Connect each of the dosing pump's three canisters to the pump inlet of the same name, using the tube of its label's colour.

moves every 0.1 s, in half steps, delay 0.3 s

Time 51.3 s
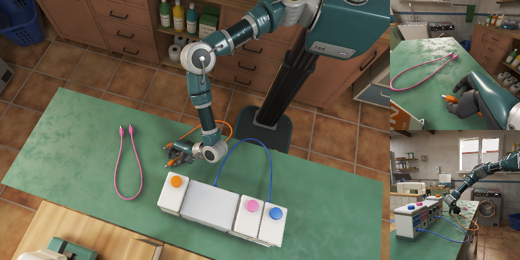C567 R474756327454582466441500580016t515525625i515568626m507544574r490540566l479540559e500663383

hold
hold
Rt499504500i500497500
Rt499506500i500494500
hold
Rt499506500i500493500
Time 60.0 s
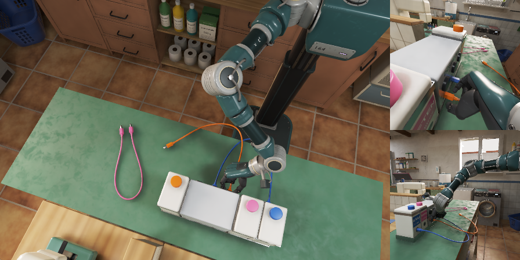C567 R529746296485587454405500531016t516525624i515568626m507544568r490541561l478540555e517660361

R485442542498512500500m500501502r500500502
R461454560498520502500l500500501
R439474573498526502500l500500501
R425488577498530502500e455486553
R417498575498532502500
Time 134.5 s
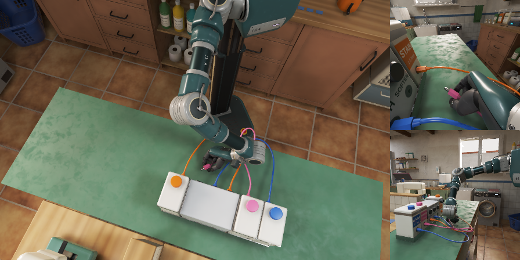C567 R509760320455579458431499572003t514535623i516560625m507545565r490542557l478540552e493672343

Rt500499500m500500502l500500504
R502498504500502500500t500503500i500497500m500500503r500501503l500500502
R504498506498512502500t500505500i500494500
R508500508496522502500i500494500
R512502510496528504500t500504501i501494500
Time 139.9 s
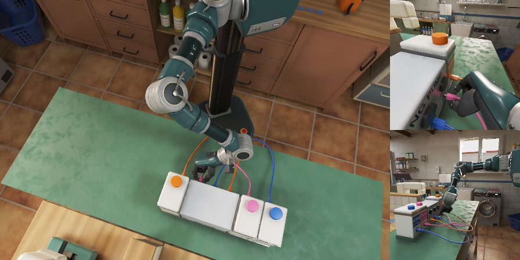C567 R501746305481584450407501536005t513533624i516560625m507545563r490543556l478541551e477658346

R502500480498510500500t509534484i508465480
R504498480t510536482i508461477
R506494484
R504490488t511535482
R498490490t511533483i509459477
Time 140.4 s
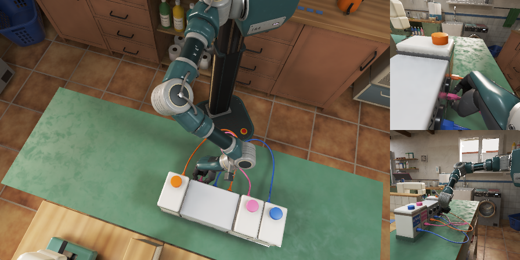C567 R501746302475585453412500547002t511536623i515561625m507545563r490543556l478541551e481660345

R496492490
R496496492
R498498498496490500500
R500498506496480500500t513533483i509459476
R500498512498474500500
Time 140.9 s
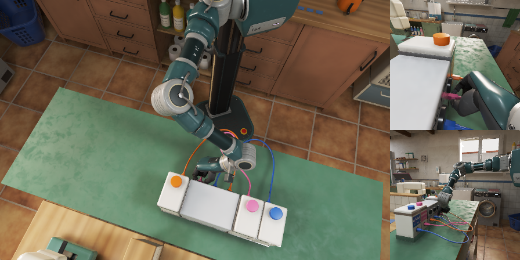C567 R501746302475585453412500547002t510537623i515562626m507545563r490543556l478541551e481659345

R500498516500476500500
R500498514500484500500
Rt508532484i508464480
Rt507536481i509461477l500501500
hold
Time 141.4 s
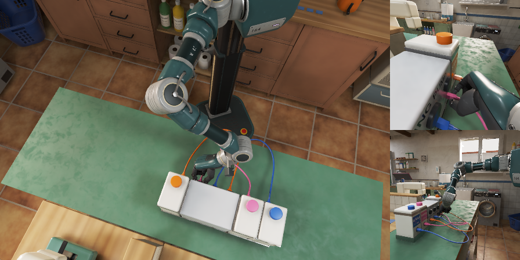C567 R501746303483584449405500532003t516535624i516560625m507545563r490543556l478541551e477658346

Ri508462478
Rt503520493i504479492
Rt500499500i500499500l500499500
Ri499501500
Rt500499499i498502499
Rt500499499i499502499
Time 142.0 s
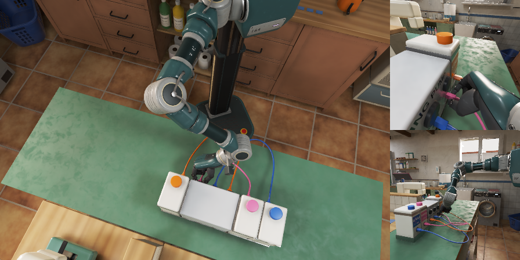C567 R501747304484584448405500531004t517533624i517560625m507545563r490543556l478542551e476658347

Rt500499500i500503500
Rt499493500i500506500m500498503r500498503l500500502
Rt499494500m500499504r500499503l501499503
Rt499496500m499498508r500498506l501498506
Rm499499507
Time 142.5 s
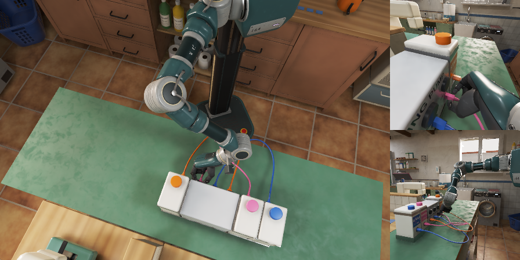C567 R501746304484584449405500531009t517530624i516564625m507545563r490543556l478541551e476658347

Rm500500506l500500503
Rm500501503r500500502l500500502
R502484506r500500502
R504460514m500500501r500500502
R510436528m500500501r500500502l501500501
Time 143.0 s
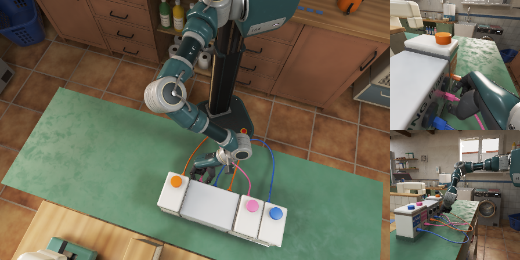C567 R501746304484584449405500531016t516525624i516569625m506543572r490541562l478540557e476658347

R521418548
R525412564
R525416574r500499501e484464510
R525418578e488464508
R527418580e496454504
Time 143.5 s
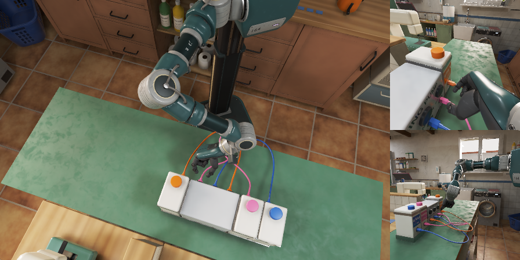C567 R504733311484584449405501531016t516525624i516569625m506543574r490541565l479539559e472653348

R527416580e514434500
R525418578e522424500
R525422576e528416502
R525428574e536412506
R519446556e530430508
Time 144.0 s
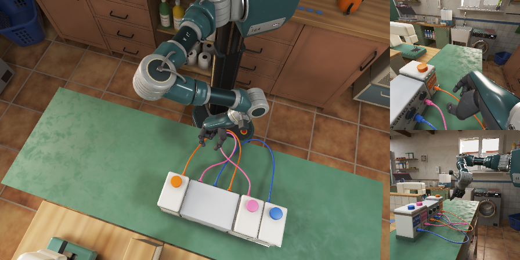C567 R510712330484584448405501530016t516525624i516569625m506543574r490540566l479539559e471641350

R510472530e514466506
Re500496502
hold
hold
hold
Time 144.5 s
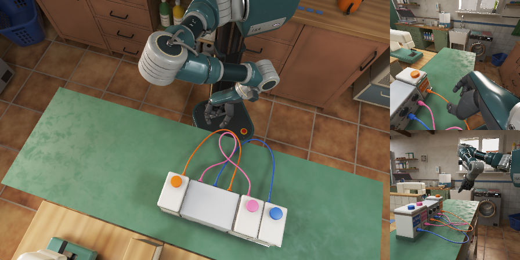C567 R514699343484584448405501531016t516525624i516569625m506543574r490540566l479539559e477624351

hold
hold
hold
hold
hold
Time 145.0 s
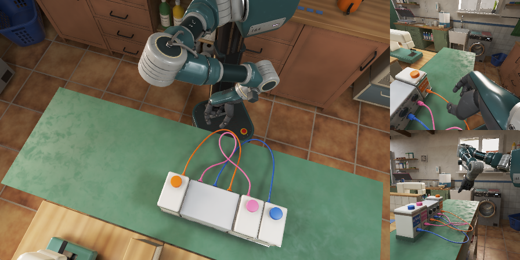C567 R514699343484584449405500531016t516525624i516569625m506543574r490540566l479539559e478624351

hold
hold
hold
hold
hold
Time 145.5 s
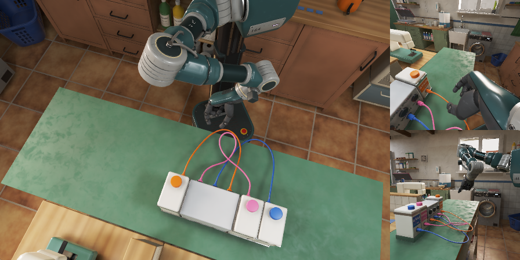C567 R514699343484584449405500531016t516525624i516569625m506543574r490540566l479539559e478624351

hold
